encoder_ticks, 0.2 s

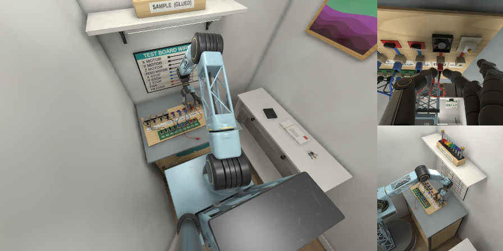R joints 14 59 9 82 -14 76 90, 669 -113 72, -58 -3 -82, 4 -100 1, 11, tips 0 -18 175, 30 94 176, 0 16 178, -30 94 177. Torso joints 612. Base. Camera 5 177 900, 50 -20 -84, -37 -93 0
2204,2720,2155,2978,1890,2908,3069,11,0,-18,175,30,94,176,0,16,178,-30,94,177,612,0,0,2048

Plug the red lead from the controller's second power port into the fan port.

2206,2711,2165,2955,1888,2942,3070,16,0,-22,175,30,100,173,0,19,177,-30,100,174,614,0,0,2048
